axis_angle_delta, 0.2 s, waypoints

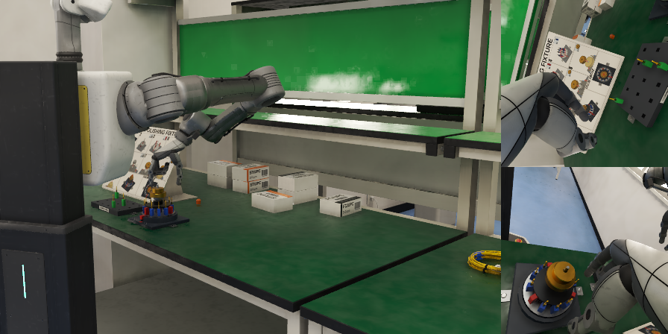R 498 -49 128, -5 -3 -100, -43 90 0, 49, tips 11 6 134, 17 96 136, 7 47 80, -11 44 71. L 558 301 180, 44 26 -86, -64 76 -9, 10, tips 15 -32 134, 17 -70 135, 7 -47 80, -11 -44 71. Base. Camera -1227 -861 515, 94 28 -18, 28 -96 0

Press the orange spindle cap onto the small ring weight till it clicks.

right position: 3.9 -0.7 -1.0; rotation: -0.01 0.01 -1.00 9.5; gripper: 3.5; thumb: 0.2 1.0 0.0; index: 0.0 -1.0 0.0; middle: 0.0 0.0 0.0; ring: 0.0 0.0 0.0
left position: 0.0 0.0 0.0; rotation: 0.15 0.70 0.70 0.7; gripper: 1.1; thumb: 0.0 0.0 0.0; index: 0.0 -0.1 0.0; middle: 0.0 0.0 -0.1; ring: 0.0 0.0 -0.1
base: 0.0 0.0 0.0
